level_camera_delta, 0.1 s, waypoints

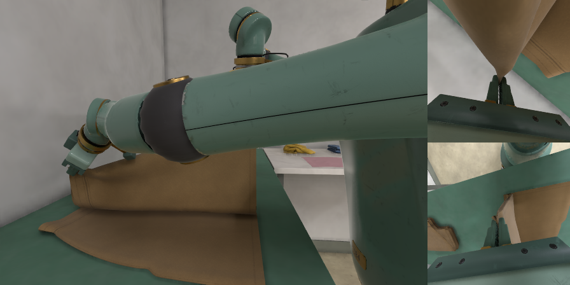R 85 27 582, 2 98 18, -12 18 -98, 4. L -352 137 582, -66 60 45, -10 52 -85, 4. Base. Camera 259, 0 12 99, 100 1 0

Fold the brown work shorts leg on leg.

R502494526501500500496 L502496504500500500496 B500500500
